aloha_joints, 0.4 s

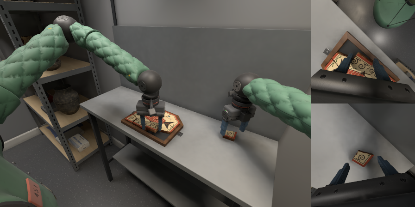R joints 104 56 -102 106 97 -87 -3, 761 -322 861, 0 0 -100, 78 -63 0, 83. L joints 117 25 -110 123 -74 70 121, 565 -40 871, 0 0 -100, -50 86 0, 60. Torso joints 473. Base. Camera 186 -370 1286, 67 54 -51, 62 -79 -2
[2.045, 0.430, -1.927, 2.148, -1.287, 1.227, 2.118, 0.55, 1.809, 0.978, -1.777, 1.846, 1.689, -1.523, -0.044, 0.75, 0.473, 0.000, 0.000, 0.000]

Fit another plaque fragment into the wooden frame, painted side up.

[2.043, 0.429, -1.925, 2.149, -1.287, 1.229, 2.104, 0.46, 1.806, 0.977, -1.777, 1.844, 1.687, -1.521, -0.044, 0.75, 0.473, 0.000, 0.000, -0.001]
